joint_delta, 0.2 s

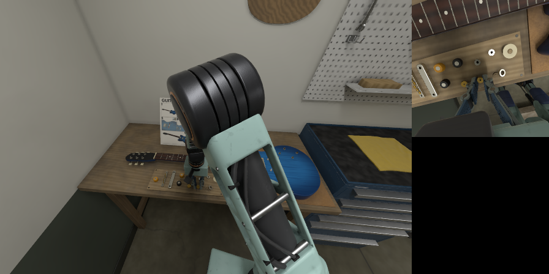R joints -58 34 -20 117 21 32 14, 348 289 39, -1 0 -100, 17 -99 0, 16. Torso joints 425. Base. Head 15 42. Camera 1 157 688, 72 19 -67, 26 -97 0

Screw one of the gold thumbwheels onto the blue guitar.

R501501500500500499499496
